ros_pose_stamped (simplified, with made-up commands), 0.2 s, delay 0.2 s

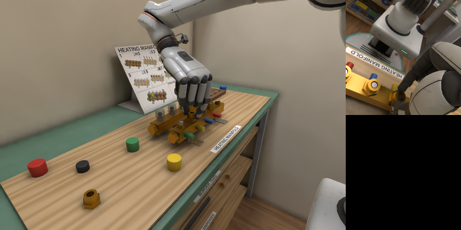R 533 67 94, 0 0 -100, -100 6 0, 9, tips 21 45 177, 22 88 179, 9 64 89, -15 61 79, -31 60 72. Base. Camera 209 499 321, 63 -66 -41, -73 -68 -2
pose: {position: {x: 0.5335, y: 0.0667, z: 0.0937}, orientation: {x: -0.686, y: 0.727, z: -0.001, w: 0.000}}
gripper: {position: 0.0090}
thumb: {thumb_x: 0.0208, thumb_y: 0.0453, thumb_z: 0.1767}
index: {index_x: 0.0225, index_y: 0.0875, index_z: 0.1788}
middle: {middle_x: 0.0095, middle_y: 0.0635, middle_z: 0.0888}
ring: {ring_x: -0.0147, ring_y: 0.0609, ring_z: 0.0793}
little: {little_x: -0.0312, little_y: 0.0599, little_z: 0.0718}
base: {forward: 0.0000, left: 0.0000, turn_left: 0.000}

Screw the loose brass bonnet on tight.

pose: {position: {x: 0.5328, y: 0.0668, z: 0.0933}, orientation: {x: -0.851, y: 0.524, z: -0.001, w: 0.001}}
gripper: {position: 0.0193}
thumb: {thumb_x: 0.0214, thumb_y: 0.0379, thumb_z: 0.1768}
index: {index_x: 0.0216, index_y: 0.0952, index_z: 0.1779}
middle: {middle_x: 0.0095, middle_y: 0.0615, middle_z: 0.0933}
ring: {ring_x: -0.0142, ring_y: 0.0579, ring_z: 0.0828}
little: {little_x: -0.0307, little_y: 0.0574, little_z: 0.0749}
